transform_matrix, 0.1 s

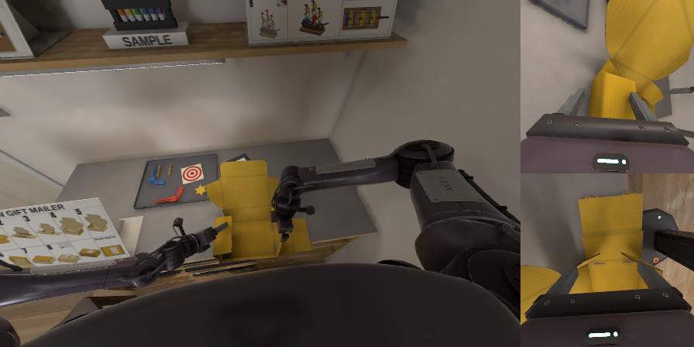R 349 -128 899, 0 0 -100, -100 6 0, 110. L 380 129 878, 54 -54 -65, -6 -79 61, 83. Base. Head -9 54. Camera 126 -10 1589, 57 -9 -81, -15 -99 0
right matrix: -0.059 -0.998 0.003 0.349 -0.998 0.059 -0.001 -0.128 0.001 -0.003 -1.000 0.899; gripper: 0.110
left matrix: 0.841 -0.056 0.537 0.380 0.291 -0.791 -0.539 0.129 0.455 0.610 -0.649 0.878; gripper: 0.083
base: 0.000 0.000 0.000
head: -0.150 0.950

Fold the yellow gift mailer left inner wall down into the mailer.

right matrix: -0.059 -0.998 0.003 0.348 -0.998 0.059 -0.002 -0.128 0.001 -0.003 -1.000 0.899
left matrix: 0.845 -0.051 0.532 0.378 0.287 -0.797 -0.532 0.126 0.451 0.602 -0.659 0.879; gripper: 0.058
